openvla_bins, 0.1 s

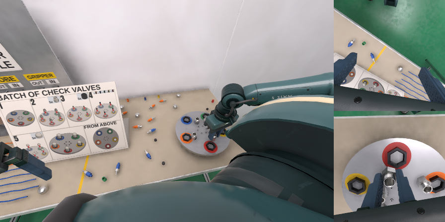R 198 103 532, 0 71 71, -92 28 -29, 24. L -295 150 232, 0 71 70, -83 40 -40, 110. Base. Head -34 45. Camera 535, 0 -71 -70

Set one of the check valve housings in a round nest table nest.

127 132 124 128 135 135 41 128 128 128 128 128 128 255 128 128 128 128 128
